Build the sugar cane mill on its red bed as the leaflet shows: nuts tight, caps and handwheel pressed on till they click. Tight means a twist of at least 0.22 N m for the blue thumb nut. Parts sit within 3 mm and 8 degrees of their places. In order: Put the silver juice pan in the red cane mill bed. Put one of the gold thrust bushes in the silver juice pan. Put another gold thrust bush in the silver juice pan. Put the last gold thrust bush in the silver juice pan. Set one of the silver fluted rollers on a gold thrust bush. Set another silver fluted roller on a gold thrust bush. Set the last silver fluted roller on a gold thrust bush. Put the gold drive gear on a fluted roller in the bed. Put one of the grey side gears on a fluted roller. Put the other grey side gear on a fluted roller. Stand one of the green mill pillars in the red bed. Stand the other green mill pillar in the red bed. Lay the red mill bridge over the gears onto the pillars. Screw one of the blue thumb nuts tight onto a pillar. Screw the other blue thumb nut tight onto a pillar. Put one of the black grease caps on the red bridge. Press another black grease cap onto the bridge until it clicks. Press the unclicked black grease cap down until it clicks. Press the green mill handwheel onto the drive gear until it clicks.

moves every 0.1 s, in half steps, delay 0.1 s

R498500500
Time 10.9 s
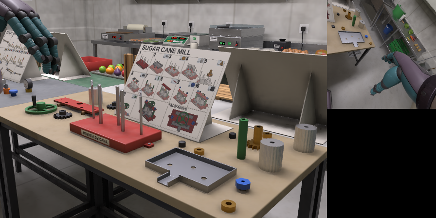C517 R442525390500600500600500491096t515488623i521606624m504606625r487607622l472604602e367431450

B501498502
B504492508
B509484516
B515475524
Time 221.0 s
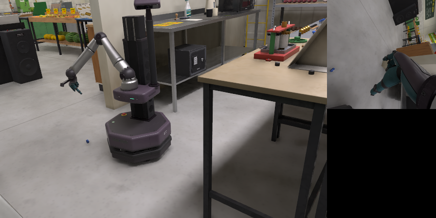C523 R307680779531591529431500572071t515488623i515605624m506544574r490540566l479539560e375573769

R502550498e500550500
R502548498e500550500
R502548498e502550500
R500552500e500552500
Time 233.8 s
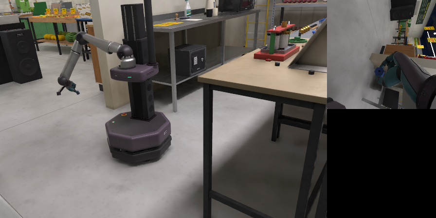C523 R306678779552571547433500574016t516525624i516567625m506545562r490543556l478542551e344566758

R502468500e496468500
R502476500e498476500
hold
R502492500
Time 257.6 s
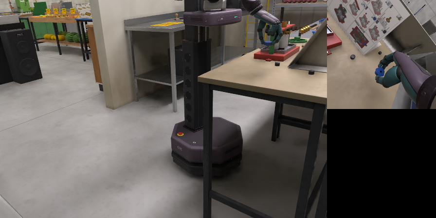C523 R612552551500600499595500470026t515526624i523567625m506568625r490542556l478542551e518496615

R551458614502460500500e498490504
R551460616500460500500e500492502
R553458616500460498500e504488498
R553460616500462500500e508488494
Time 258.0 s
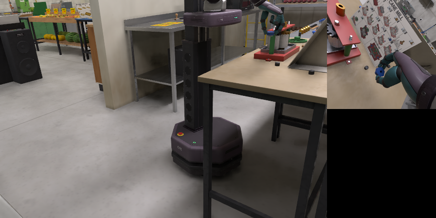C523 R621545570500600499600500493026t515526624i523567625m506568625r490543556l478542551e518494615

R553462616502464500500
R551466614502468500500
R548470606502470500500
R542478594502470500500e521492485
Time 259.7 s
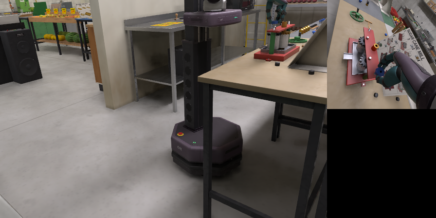C523 R634539600501600498596500528026t515526624i524567625m506568625r490543556l478542551e523492611

R500512504
R500516502
R500518502
R500518502t502514496m499491496
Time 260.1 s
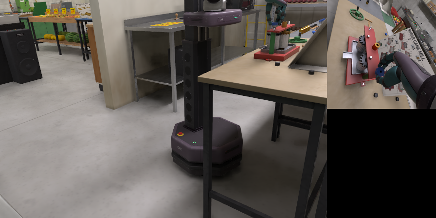C523 R635542600502600497596499528026t515526624i524567625m506568625r490543556l478542551e523493612

R500516502
hold
hold
hold
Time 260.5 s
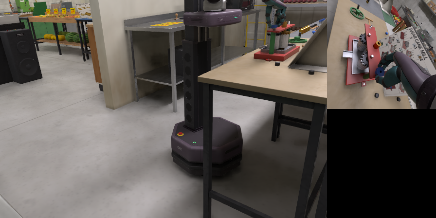C523 R635544600502600497596499528026t516526624i524567625m505568625r490543556l478542551e523494611

hold
R506500506t500511497i499495499m500494498
R516500509t500504499i500498499m500498499
R528500511t500499500i500501500m500501500
R536500512t500498500i500505500m500504500
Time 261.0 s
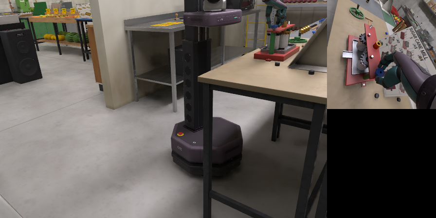C523 R636544600501600497596499528030t515520624i524566624m505567624r490543556l478542551e524493610

R542502512t501500500i500507501m500507501
R539504514t500493500i500517501m500517501r500498504l500499504e531500481
R535504525t500484500i500527501m500527501l500499503e525500485
R530504537t499485499i500524500m501524500r500498507l501498506e520500489
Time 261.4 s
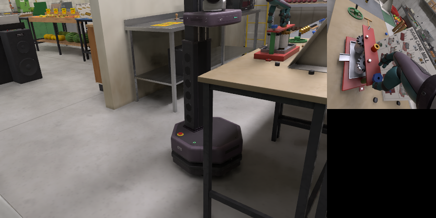C523 R641544602501600497596500528072t515497624i524584626m505585626r490542559l478541554e529492608

R532504541t499491499i500515499r500500504l500499503
R535502533t501499500r500500504l500500503
R539500520t502505502r500500502l500500502
R542500502t501510503r500500502l501499502
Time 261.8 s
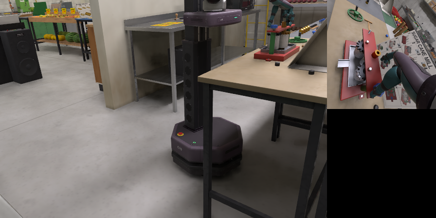C523 R647545607501600497596500528096t518482621i524599625m506599625r490541564l478540558e533490606

R537500484t498513504r500500502l501500501
R527500467t494514503l501500501
R510500458t490512502r500499501
R492502454t488509501e498522498
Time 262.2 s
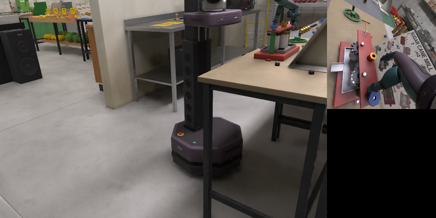C523 R652545604501600497596500527085t524499625i524599625m506599625r490541566l479539559e538490603

R474502463t486501499e482524505
R461500478t490495499
R454500500t492490498
R457500518t498488498
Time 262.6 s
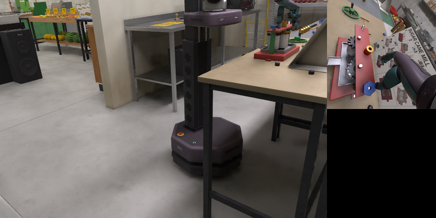C523 R648545599502600497596499528080t506504625i524599625m506599625r490540566l479539559e534493605

R469500533t504488499
R484498543t509489499
R504498546t513494501e498488502
R522498541t515501502e520490491
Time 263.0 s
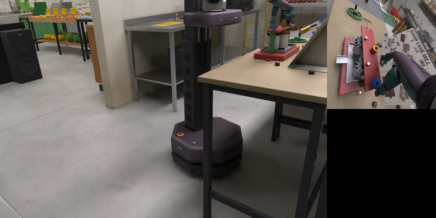C523 R644545604502600497596499529096t506485621i524599625m506599625r490540566l479539559e530491607

R537500526t514506503e535492483
R544500510t510511504e543494480
R540500490t504513504e537500482
R531500473t498512503e529504485
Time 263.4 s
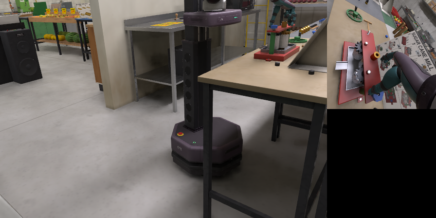C523 R650545607501600497596500528094t524490624i524599625m506599625r490540566l479539559e536490604

R514500463t495509502e516510491
R498500458t492505501e504514496
R479500465t491500500e488516503
R465498477t491495499e474512511
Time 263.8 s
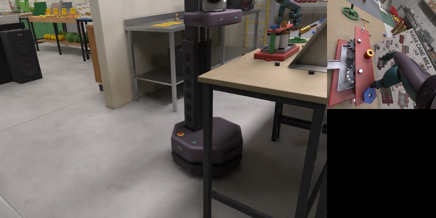C523 R652545601502600497596499528078t520506627i524599625m506599625r490540566l479539559e538492603

R456498494t492490498e463510516
R454500510t496486497
R461500528t502483497
R474500541t508484497
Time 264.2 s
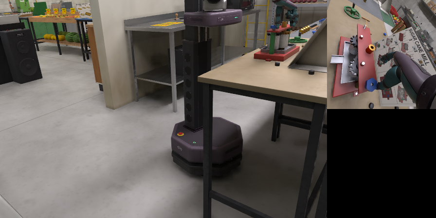C523 R645545600502600497596499529086t502498624i524599625m506599625r490540566l479539559e532493606

R496498548t514489498
R514500545t515497500
R533500531t512502502
R541500518t507505502
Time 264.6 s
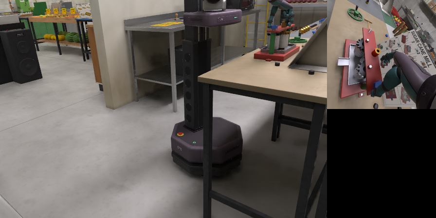C523 R646545607502600497596499528096t518485621i524599625m506599625r490540566l479539559e532491606

R542500498t503507503e541500480
R535498479t499509502e533504483
R519498467t495507502e518512489
R504498458t493508502e508514494
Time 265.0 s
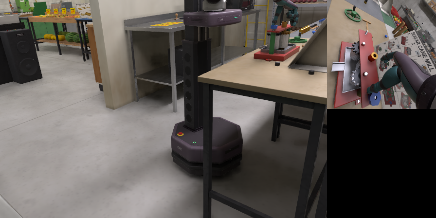C523 R652545605501600498596500528092t530492624i524599625m506599625r490540566l479539559e538490603

R486502459t488505501e490518502
R469504465t486499500e474518509
R457504482t484493498e465516515
R450502500t486486497
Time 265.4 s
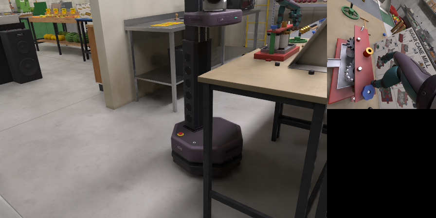C523 R650545600502600497596499528075t515509626i524599625m506599625r490540566l479539559e536492604

R455500520t492481496
R467500535t501482497
R488498546t507487498
R506500546t511494500
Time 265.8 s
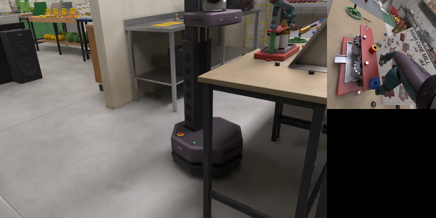C523 R644545603502600497596499528096t503488621i524599625m506599625r490540566l479539559e530492607

R524500537t512499502e518490491
R537500526t512504503e533494483
R544500506t508509504e539498480
R541500488t503514505e537500482
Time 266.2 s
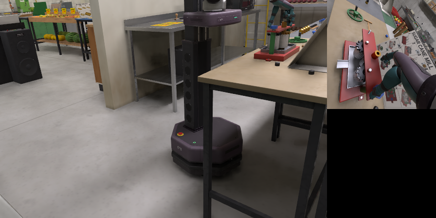C523 R648545607501600497596500528096t520481621i524599625m506599625r490540566l479539559e534490605

R527500471t498515504e529510485
R514500461t495514503
R494500458t487512502
R480502461t485504500
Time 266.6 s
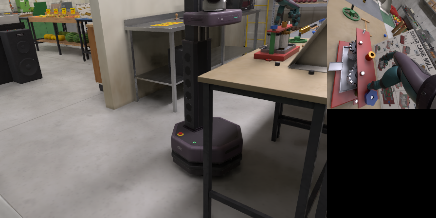C523 R652545603501600497596500527082t525502626i524599625m506599625r490540566l479539559e538491603

R477502475t486498499
Rt490491498
Rt495489498
Rt499490499
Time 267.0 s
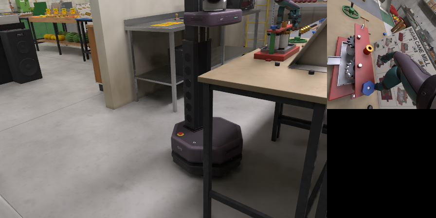C523 R650545599502600497596499528084t510500624i524599625m506599625r490540566l479539559e536492604

Rt501492499
Rt503494499
Rt504496499
Rt505497500
R496500502t506497500
Rt507498500
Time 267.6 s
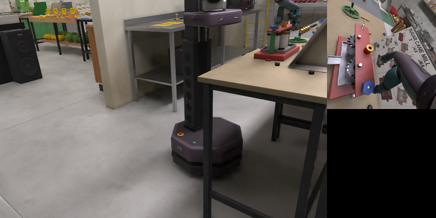C523 R649546599502600497596499529091t510493624i524599625m506599625r490540566l479539559e536493604

Rt507498500
R496500504t508498500
hold
Rt509498500
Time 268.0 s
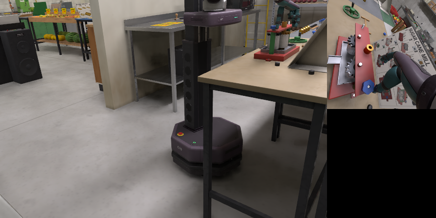C523 R649546599502600497596499529090t512494624i524599625m506599625r490540566l479539559e536493604

hold
R494500506t510498500
R480500507
R467500513t511497500
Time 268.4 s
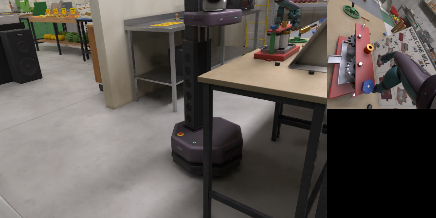C523 R649546598502600497596499529090t512494624i524599625m506599625r490540566l479539559e535493604

R463500524500502500500
R470500537t513499500e469500517
R486500545
R504500544t508506501
